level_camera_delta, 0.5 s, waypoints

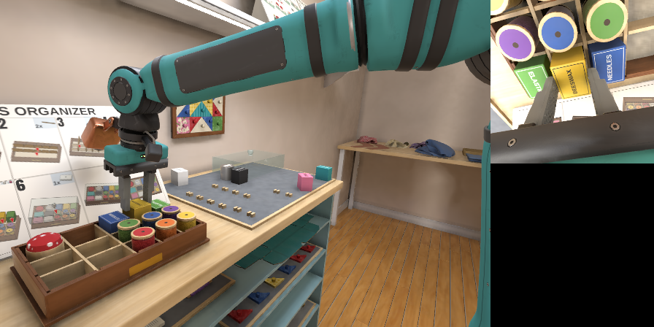R -220 207 511, -11 99 8, -61 0 -79, 38. Camera 1136, 1 22 97, 100 -4 0

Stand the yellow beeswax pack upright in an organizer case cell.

R500507500500500500495
